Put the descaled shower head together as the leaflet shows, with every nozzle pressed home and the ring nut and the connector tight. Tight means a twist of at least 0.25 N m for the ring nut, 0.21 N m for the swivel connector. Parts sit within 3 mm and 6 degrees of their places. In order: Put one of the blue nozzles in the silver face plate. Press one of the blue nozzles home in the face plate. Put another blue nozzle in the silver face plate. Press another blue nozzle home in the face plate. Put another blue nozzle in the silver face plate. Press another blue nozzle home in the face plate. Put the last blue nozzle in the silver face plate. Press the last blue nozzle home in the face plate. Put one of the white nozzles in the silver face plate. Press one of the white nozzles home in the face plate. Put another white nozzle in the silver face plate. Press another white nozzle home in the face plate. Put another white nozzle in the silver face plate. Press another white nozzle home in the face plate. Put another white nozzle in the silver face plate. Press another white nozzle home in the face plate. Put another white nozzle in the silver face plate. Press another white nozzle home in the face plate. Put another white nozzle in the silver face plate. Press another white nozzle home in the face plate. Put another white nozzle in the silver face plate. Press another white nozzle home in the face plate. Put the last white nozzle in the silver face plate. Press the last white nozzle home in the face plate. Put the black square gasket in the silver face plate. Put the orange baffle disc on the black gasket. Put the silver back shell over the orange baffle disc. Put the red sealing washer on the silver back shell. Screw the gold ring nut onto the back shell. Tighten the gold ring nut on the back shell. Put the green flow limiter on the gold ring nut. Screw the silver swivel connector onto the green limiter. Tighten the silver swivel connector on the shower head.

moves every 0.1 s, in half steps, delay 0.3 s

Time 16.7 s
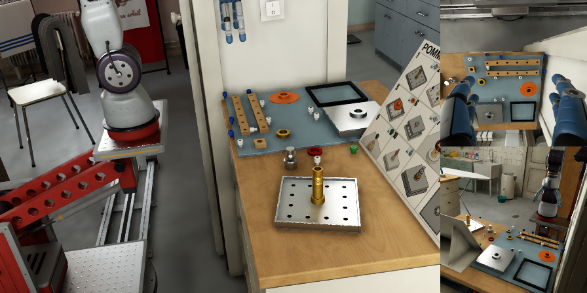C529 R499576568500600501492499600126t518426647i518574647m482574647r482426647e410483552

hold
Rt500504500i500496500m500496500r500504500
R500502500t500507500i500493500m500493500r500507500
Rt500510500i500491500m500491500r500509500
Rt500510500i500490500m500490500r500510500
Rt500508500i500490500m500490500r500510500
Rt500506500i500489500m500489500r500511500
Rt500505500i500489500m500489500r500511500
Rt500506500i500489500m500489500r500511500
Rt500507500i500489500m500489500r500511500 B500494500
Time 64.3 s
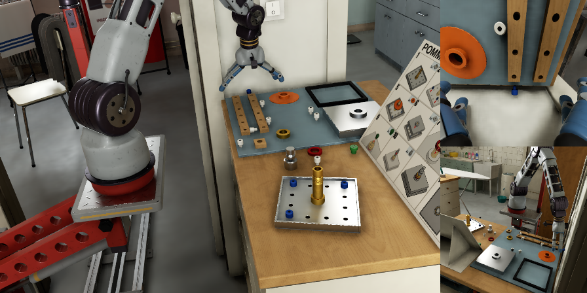C529 R509631601497598521401500487126t518399627i518602629m482587640r482411639e465507534

Rm500492504r500508504
Rm500492504r500508504
Rm500491503r500509503
Rm500491503r500509503
R501500502500504500500m500491503r500509503
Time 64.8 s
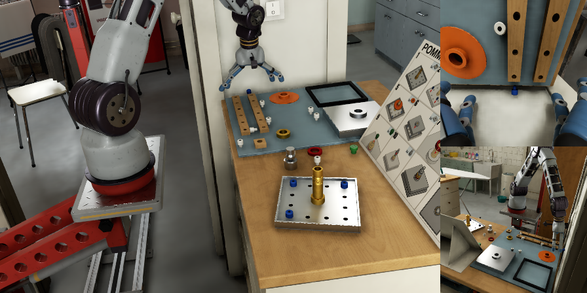C529 R509631601497598521401500487126t518399627i518602629m482575646r482423645e465507534

R499504503500506500500m500491503r500509503
R498506505m500491502r500509502
R497508508500502500500m500491502r500509502
R498510510m500491502r500509502
R497512511m500491502r500509502
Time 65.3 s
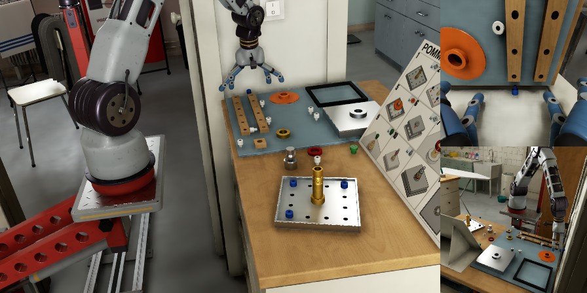C529 R508632601497598521401500489126t518399627i518602629m482562651r482436650e465507534

R497512511m500491501r500509501
R496510509m500493501r500509501
R497508508m500495500r500509501
R498506505m500496500r500508500
R499506503m500497500
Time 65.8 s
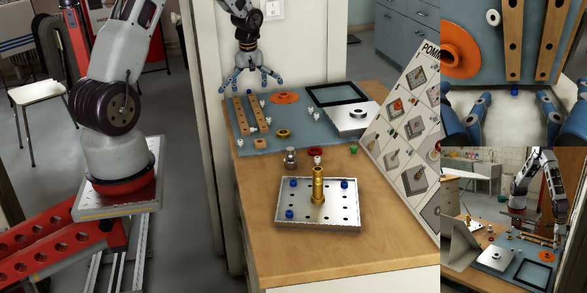C529 R508635604498598521401500490126t518399627i518602629m482548653r482450652e465509537

R499504503m500497500r500503500
Rm500497500r500503500
Rr500503500
Rm500498499
Rr500502499
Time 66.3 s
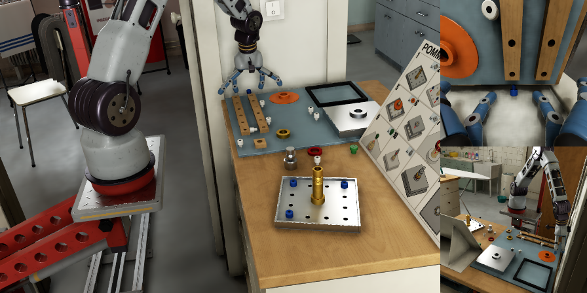C529 R507636605498598521400500490126t518399627i518602629m482543653r482459653e465510538

Rm500498499
Rm500497499r500502499
Rm500496499r500502499
Rm500496499r500503499
Rm500496499r500503499
Rr500503499
Rm500497499r500503499
Rm500497499r500503499
hold
R500506500
R499512503m500498500r500502500
R499516503
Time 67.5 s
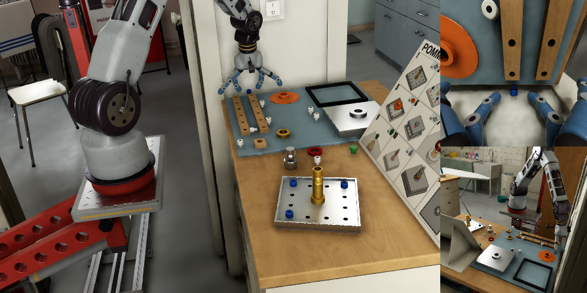C529 R507636605498598521401500490126t518399627i518602629m482533650r482468650e465510538

R499516503501500497500
R501514502
R499510503500500500500
R501506502
R500504500
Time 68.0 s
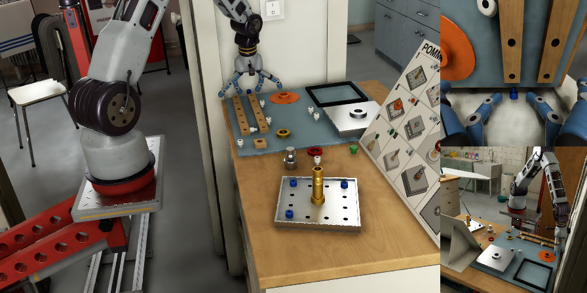C529 R507639605498598521400500490126t518399627i518602629m482530650r482471650e466512540

hold
hold
hold
hold
hold
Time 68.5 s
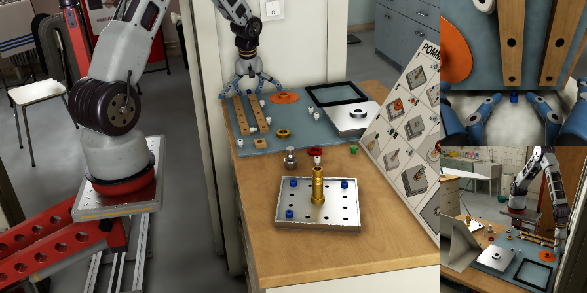C529 R507641606498598521400500490126t518399627i518602629m482530650r482471650e467513540

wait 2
Rm500496499r500504499
hold
Rm500496499r500504499
Rm500496499r500504499
Rm500496499r500504499
Rm500496499r500504499
Rm500496499r500504499
hold
Rm500497500r500503500
